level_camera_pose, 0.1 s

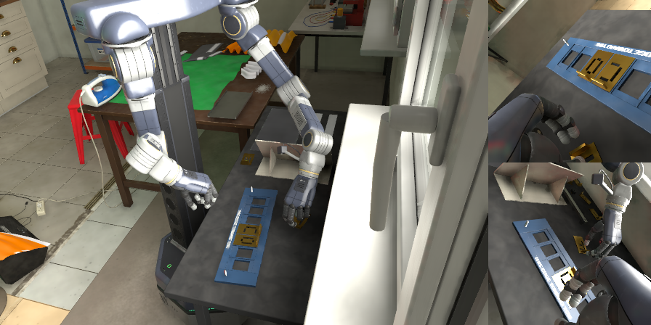R -178 728 847, 0 100 1, 95 0 30, 20, tips 15 29 124, 23 64 126, 6 65 125, -10 40 66, -21 39 59. L 92 825 874, 0 100 0, 54 0 84, 22, tips 15 -28 124, 23 -65 125, 6 -66 125, -10 -40 66, -22 -39 60. Base. Camera 1579, -4 57 82, 100 7 0
R456682462500600501595500530020t500500500i500500500m500500500r500500500l500500500 L523706469500600500554500584022t500500500i500500500m500500500r500500500l500500500 B500500500

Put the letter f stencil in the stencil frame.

R456682462500600501595500530021r500501500l500500499 L523708468500600499555501583022r500500499
